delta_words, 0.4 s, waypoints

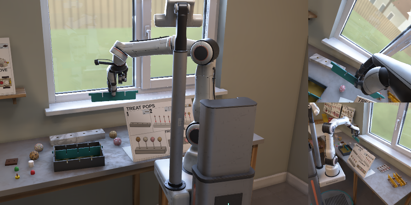R -210 488 1692, -2 100 9, -24 -9 97, 0, tips 22 56 176, 34 74 178, 9 75 178, -15 61 79, -31 60 72. Base. Camera 832, 0 30 95, 100 -2 0

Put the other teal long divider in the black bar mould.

R left 106 down 43 near 87 tipnear 1 ccw 1t502516494i498492497m499492496r500500500l501500500
